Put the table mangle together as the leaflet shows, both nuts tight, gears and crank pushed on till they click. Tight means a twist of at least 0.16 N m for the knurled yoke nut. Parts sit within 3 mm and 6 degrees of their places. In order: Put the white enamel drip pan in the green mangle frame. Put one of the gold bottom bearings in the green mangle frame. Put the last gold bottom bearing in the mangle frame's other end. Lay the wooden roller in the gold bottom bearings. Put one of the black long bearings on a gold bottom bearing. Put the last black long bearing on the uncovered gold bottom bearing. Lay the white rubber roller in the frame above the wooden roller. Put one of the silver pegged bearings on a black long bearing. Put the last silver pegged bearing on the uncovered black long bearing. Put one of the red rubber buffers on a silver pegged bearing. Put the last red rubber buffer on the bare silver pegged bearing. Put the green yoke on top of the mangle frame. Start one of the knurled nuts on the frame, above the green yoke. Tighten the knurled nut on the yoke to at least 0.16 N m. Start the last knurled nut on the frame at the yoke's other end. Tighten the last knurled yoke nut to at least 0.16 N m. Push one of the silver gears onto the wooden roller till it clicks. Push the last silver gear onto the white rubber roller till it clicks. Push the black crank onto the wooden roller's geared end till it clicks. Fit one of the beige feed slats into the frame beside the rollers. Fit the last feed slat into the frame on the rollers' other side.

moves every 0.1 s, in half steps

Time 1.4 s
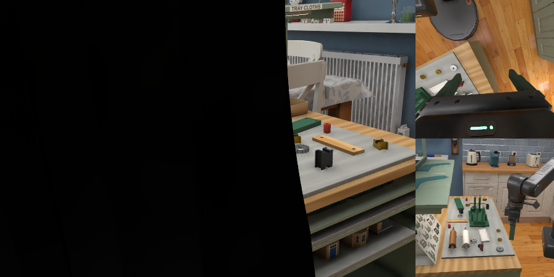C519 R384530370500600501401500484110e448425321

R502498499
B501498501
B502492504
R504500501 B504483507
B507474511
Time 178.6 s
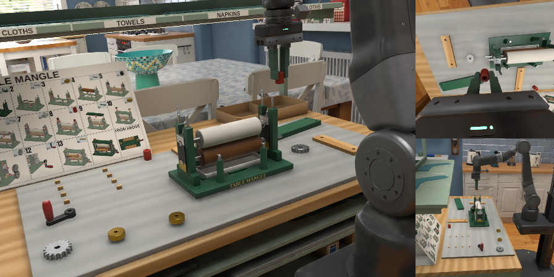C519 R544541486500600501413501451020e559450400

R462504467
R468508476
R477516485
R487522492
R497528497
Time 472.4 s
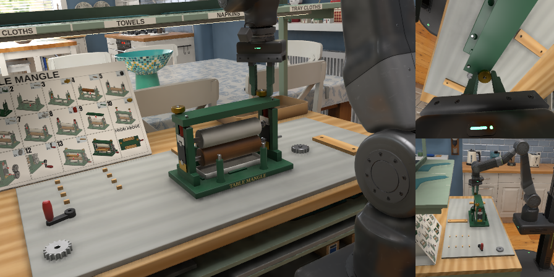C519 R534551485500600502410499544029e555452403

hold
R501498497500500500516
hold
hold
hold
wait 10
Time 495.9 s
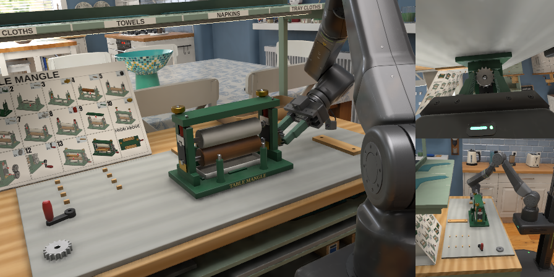C519 R544580484423549458548500412042e575479449

R494498496
R494498496
R496498495
R496498495
R496500495
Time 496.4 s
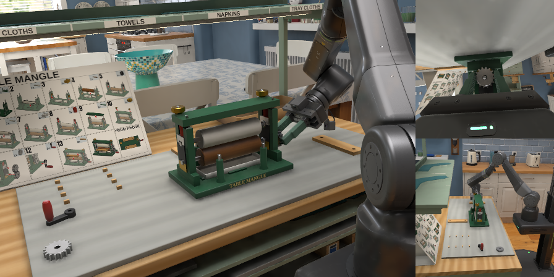C519 R543580483423549459547500412042e574478449

R494500496
R494498496
R494498496
R494498496
hold
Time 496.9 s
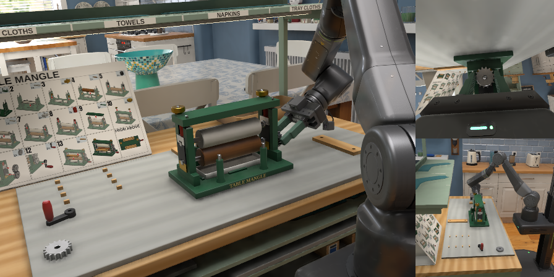C519 R542580483423549459548500412042e574478448

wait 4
R499498498
R500498500
R502498499
R503498501
R503498501
R504498501
R504500501
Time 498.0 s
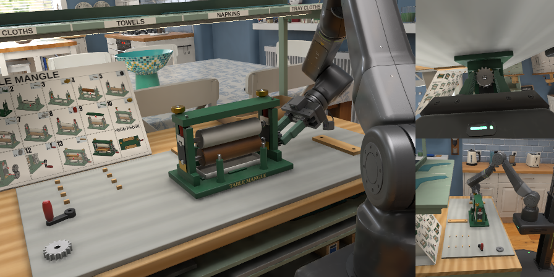C519 R542580483423549458548500412042e574478449

hold
R499498498
R501498497
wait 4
R501498497500500500518
R501500497
R501500497502500499500
hold
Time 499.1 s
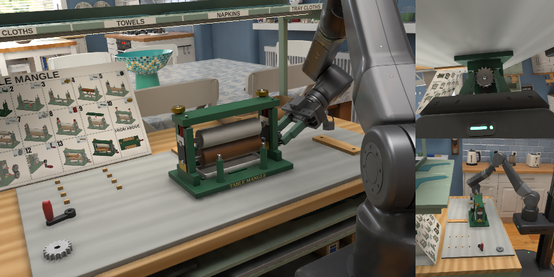C519 R542580483423549459548500412044e574478449

hold
hold
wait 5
R497498497
hold
hold
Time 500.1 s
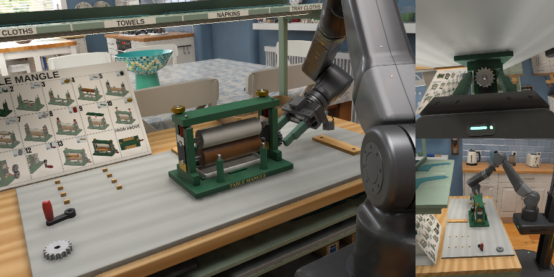C519 R542580483423549459548501412060e574478448

hold
R504496501
R512494504500500500504
R523490511
R533486516500500500503
R541482508501500497500
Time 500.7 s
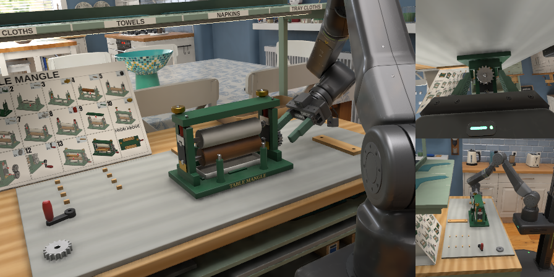C519 R547578485423549459548500412064e576479449

R544478497502502493500
R537474474503504486500
R533470450505504479500
R524466425508506474500
R516462409508508469500
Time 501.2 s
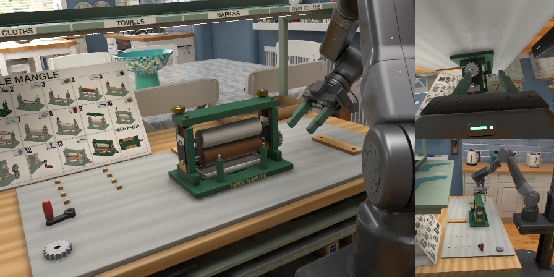C519 R556572477430561464544497410063e578467435

R501464408507508468500
R485472416507508466500
R463482426507508466500
R443490431507506468500
R427498435507506468500
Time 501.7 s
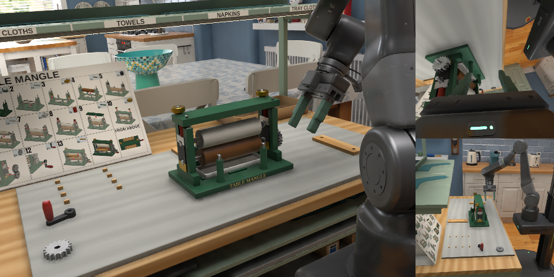C519 R550565455450582474535491407063e569451405

R420502437509508467500
R418502438509508467500
R418500438508508469500
R416500439508508469500
R414502438508508469500
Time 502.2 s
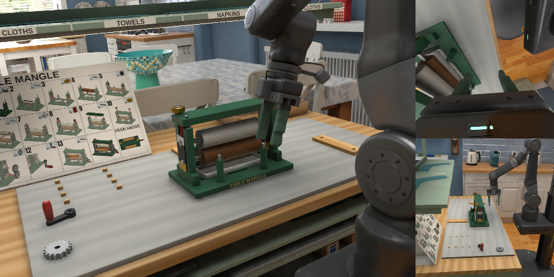C519 R528566438476596484525490404063e563446383

R411500441506508470500
R410500445507508472500
R408504452506508475500
R406508457506508475504
R406510464504508475500
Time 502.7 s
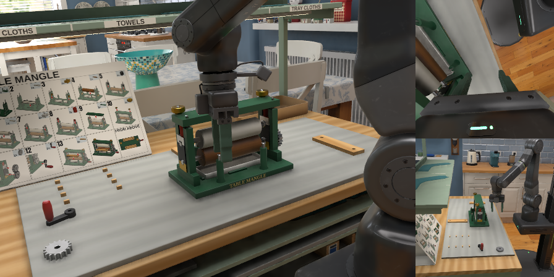C519 R503567424501600491516491402063e553447381

R409512465504506477500
R409510465505506479500
R405508462505506479500
R402508459505506479500
R401508457504506477500
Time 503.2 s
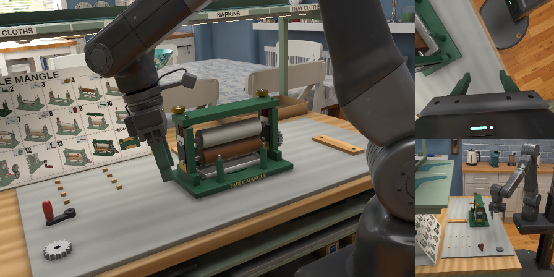C519 R478569414522597496509494401067e528455382

R401510457504506477500
R401512457505506479503
R405510460503506480500
R410508462503506480500
R419514465504504482500
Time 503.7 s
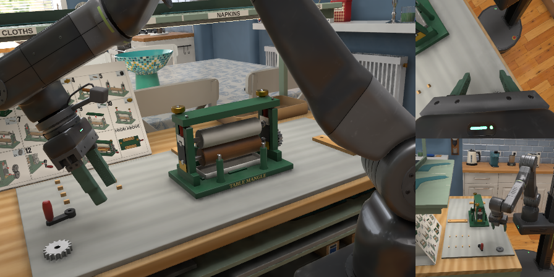C519 R451572403542591499502498400071e501471379

R431522468503504486495
R446528473503502490500
R459532481501502496500
R469536484499502498505
R474538488500500500500
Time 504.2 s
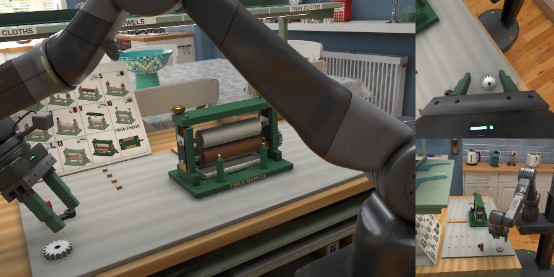C519 R436580396550587500500500400065e486486376

R479534489
R484526491
R489518493
R492510496
R497504499
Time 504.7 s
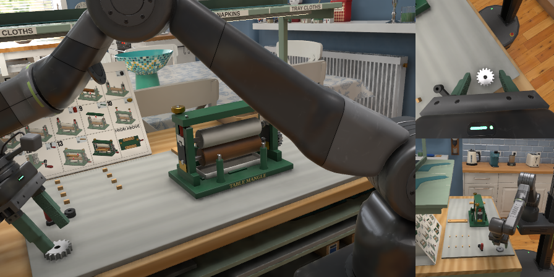C519 R432587394550587500500500400065e482493375

hold
hold
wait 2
R504498501
R507498502
hold
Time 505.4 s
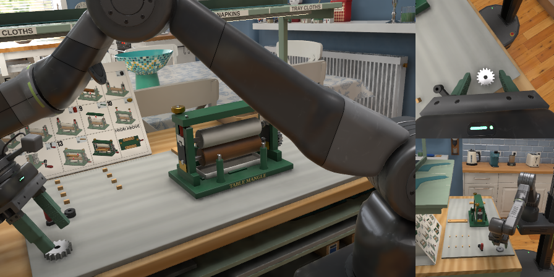C519 R432587395550587500500500400065e482492375

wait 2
R502500499
R501504497
R501508497500500500496
R501510497
R503512497
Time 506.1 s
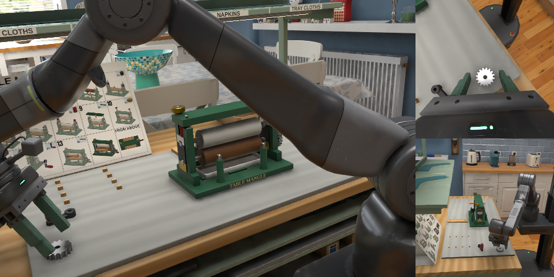C519 R432589394550587500500500400065e481493375

R503510497500500500505
R502510499
R500510500
R500508500
R502506499
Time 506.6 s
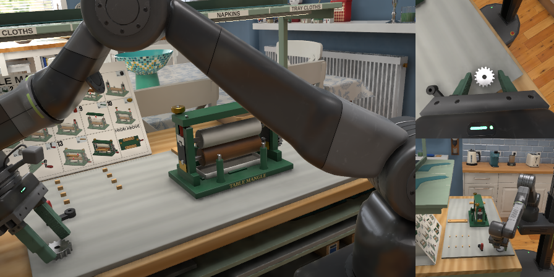C519 R432592394550587500500500400060e480495375

R503504501
R503504501
hold
R502502499
hold
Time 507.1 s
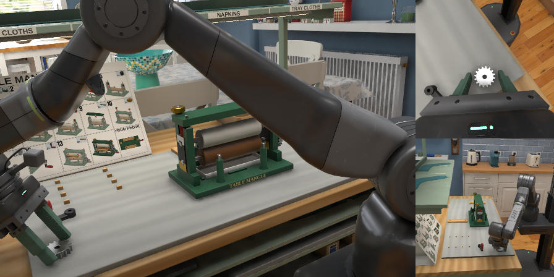C519 R432593394550587500500500400060e480496375

hold
hold
R502498499501500502460
R504498499501500502460
R504498499500500500460
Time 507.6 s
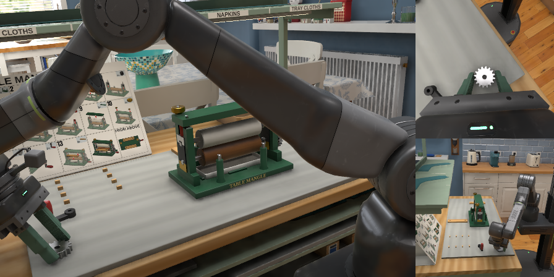C519 R432593394549587500500500400043e480495375

R502498499500500500460
R500500500500500500490
R502500499500500500490
R502500499500500500490
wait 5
R504492501
R507482502
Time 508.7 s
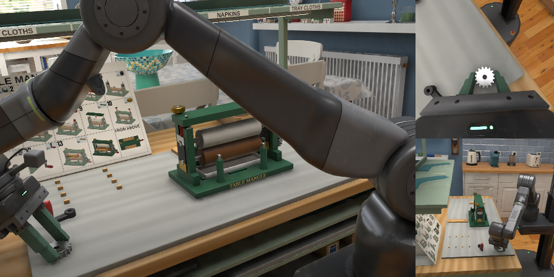C519 R432593394550587500500500400042e480495375

R509466501
R511454502
R524450508499500504500
R541452515498498507500
R559460521498496511500
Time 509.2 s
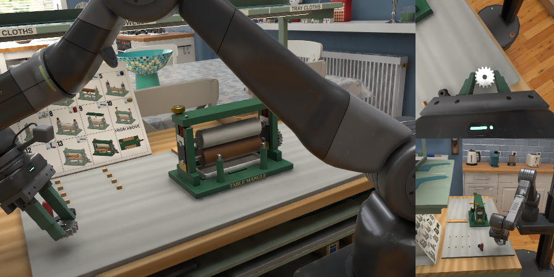C519 R437582396547588500501499400042e487485376

R572468527497494516500
R584472533499494520500
R592472537497492522500
R593472541497492522500
R592472541497492522500
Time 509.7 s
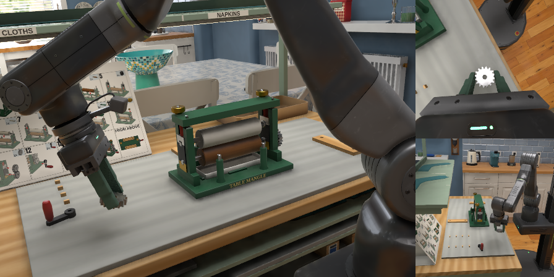C519 R459575405530595500507497400042e511464379

R597476539497492522500
R602480535497492522500
R601480533497492520500
R600480534497492520500
R600478536497492522500
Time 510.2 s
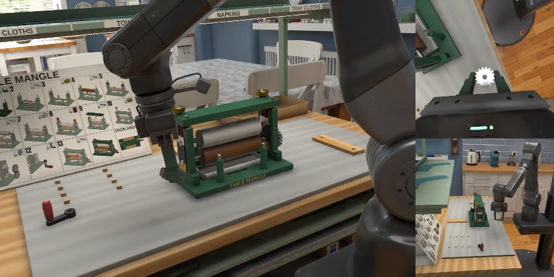C519 R485570415510599498515496401042e539451381

R602474540497492522500
R597478544496492525500
R590484550496492525500
R587488558497492527500
R586490562497490527500
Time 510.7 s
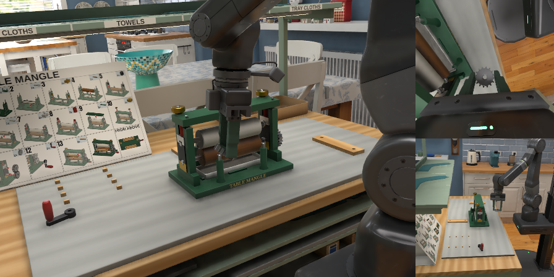C519 R511565428486599494524498403042e563446377

R588492562497490527500
R586494560498490529500
R585492559496490529500
R585490559495490527500
R587490558495490527500
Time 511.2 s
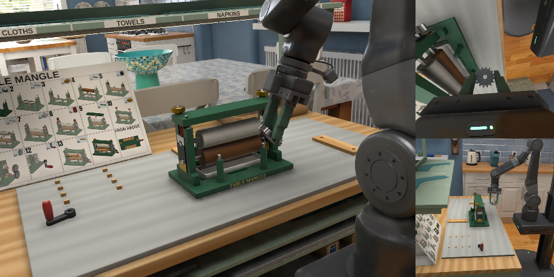C519 R534563444461591488533502406042e567446382

R586492556496490529500
R586494560496488529500
R579498565496488529500
R562504567496490529500
R542508568496490531500
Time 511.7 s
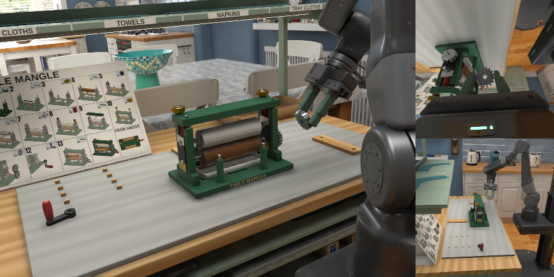C519 R555562461439576480541509409042e573452407

R520512572494490532500
R501518574494490532500
R489520574496490531500
R481518571498490529500
R476514558497492522500
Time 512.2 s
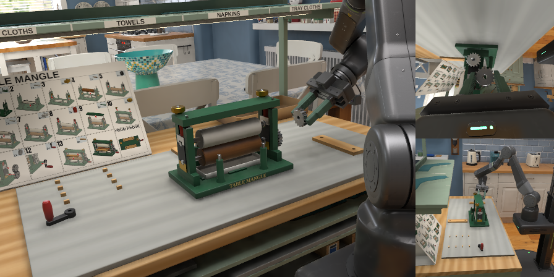C519 R556567481422555470546517413042e581467435

R471510542497496516500
R467506520499498509500
R467504503499500504500
R473502495501500502500
R481500494
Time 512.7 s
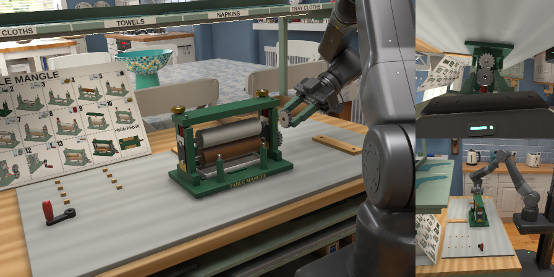C519 R548569487419548467547520414042e579472442

R487498494
R492498495
hold
hold
R499498498
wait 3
R497498497
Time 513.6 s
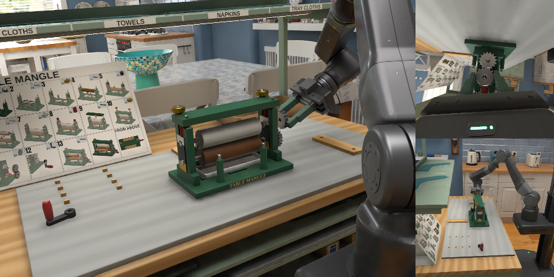C519 R546569486419548467547520414042e578472442

R496500495
hold
R499498498
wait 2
R499498496
R498498494
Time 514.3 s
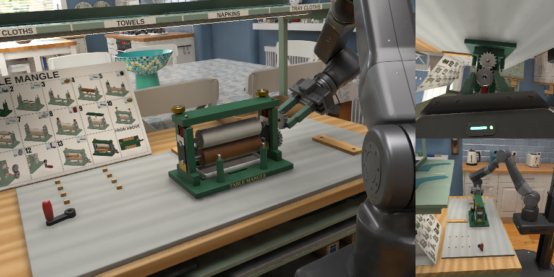C519 R546569486419548467547520414042e577472442

R495498493
R494498494
R495498493
R497498492
R498498494
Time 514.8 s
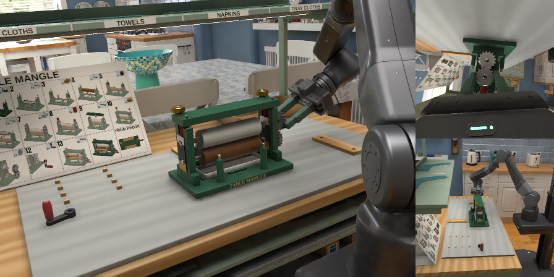C519 R545569485419548467547520414042e577471441

hold
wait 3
R499498496
R496498495
R494498496
R494496496
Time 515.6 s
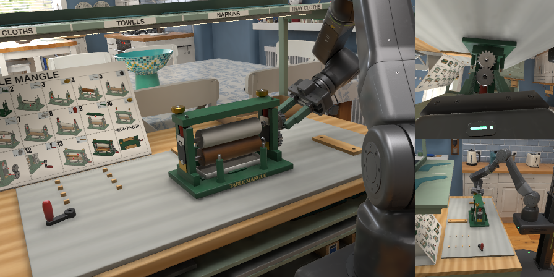C519 R544569484419548467547520414042e577471441

R492496495
R492498495
R494498496
R496498495
R495498493
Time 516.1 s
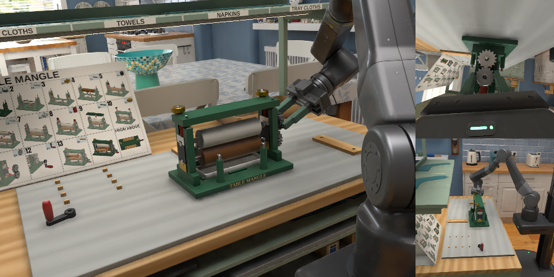C519 R543569484419548467547520414042e576471440

R495498493
R494498496
R494498496
R496500495
R495500493
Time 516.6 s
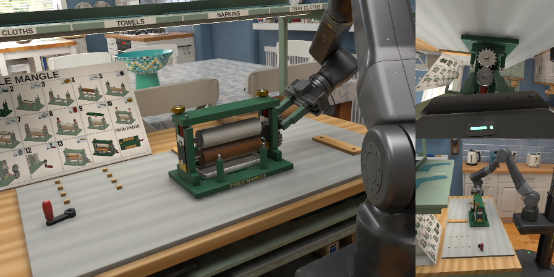C519 R542569483419548467547520414042e575470440

R494500494
hold
R494500494
hold
hold
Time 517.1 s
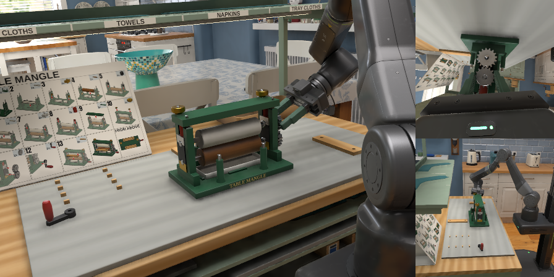C519 R541569483419548467546520414042e575470440

hold
hold
R497500497
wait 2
R499498498
hold
R502500499
hold
R503500501
hold
R505500502
hold
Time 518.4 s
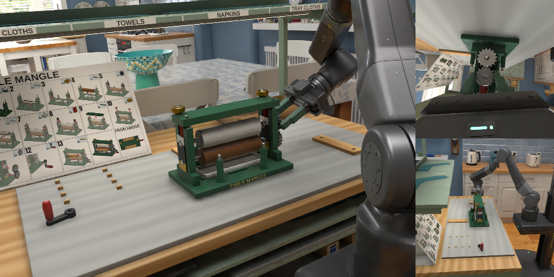C519 R542569483419548467547520414042e575471440

R507500502
hold
R499498498500500500500
R497498497
hold
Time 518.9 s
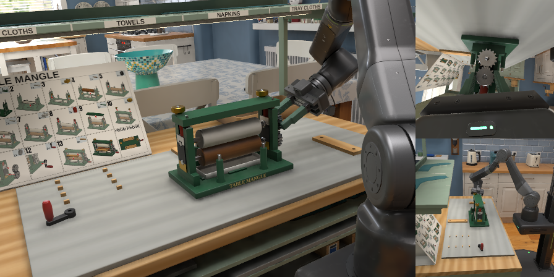C519 R542569483419548467547520414042e575471440

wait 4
R501498497
R502498499
R504498501
R507498502
R506498500
R504498499
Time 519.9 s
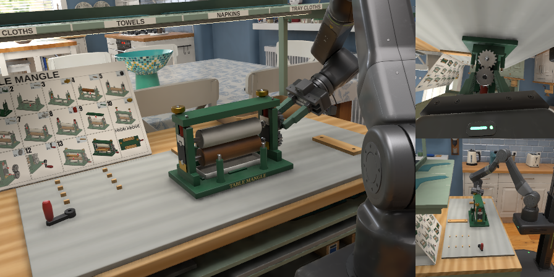C519 R543569484419548467547520414042e576471441

hold
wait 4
R499498496
R496498495
R494498494
R494498494
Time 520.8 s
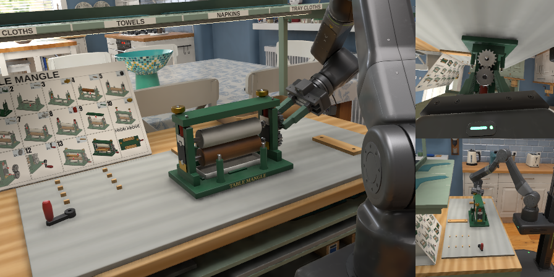C519 R543569484419548467547520414042e576471440

R494498496
R494500496
R494498496
R494498496
R494498496
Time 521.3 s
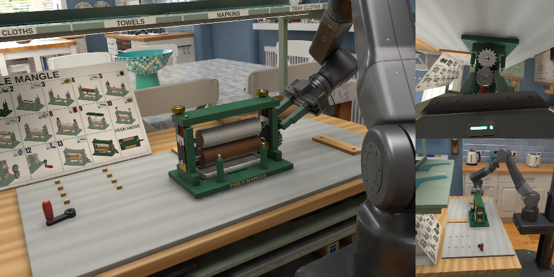C519 R542569483419548467547520414042e575471440

R494498494
hold
R494498494
hold
R496500495
R496500495
hold
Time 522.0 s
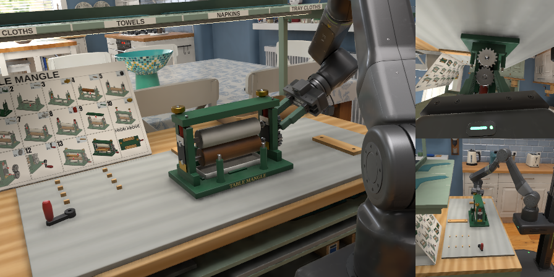C519 R541569483419548467547520414042e575470440

hold
hold
hold
hold
hold
R499500496
hold
R501500497
hold
hold
R501498497
hold
hold
hold
R502498499
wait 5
R502500499500500500520
hold
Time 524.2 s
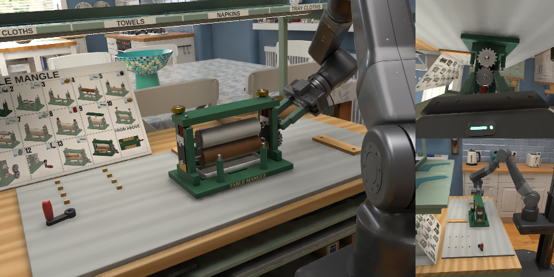C519 R541569483419548467547520414042e575470440

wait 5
R499498496
hold
hold
hold
R507496502
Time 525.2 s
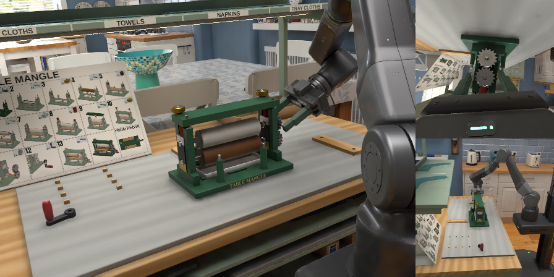C519 R542569483419548467547520414062e575471440

R515494505
R526492512
R534490517
R541488513499502498500
R544488503496506495500
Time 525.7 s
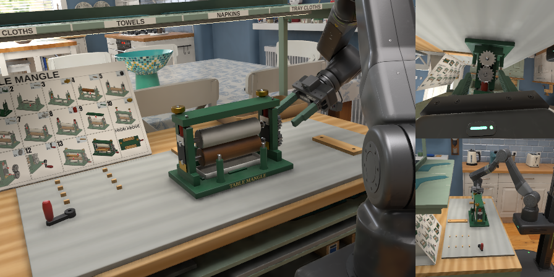C519 R549567487419548467546519413062e579472441

R535486485488510491500
R523486470483514489500
R513484453480518486500
R509484442477520483500
R507482436476522481500
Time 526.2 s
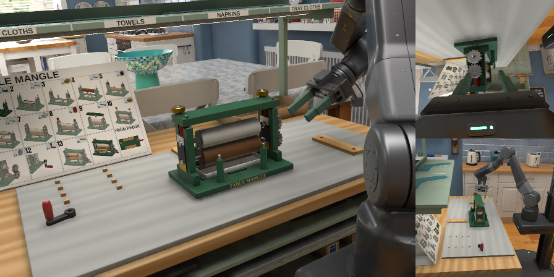C519 R555563478420552471534500406062e581465432

R506482434474522482500
R500484436474522482500
R492488441474522482497
R478492446474520482507
R463496450474520482505
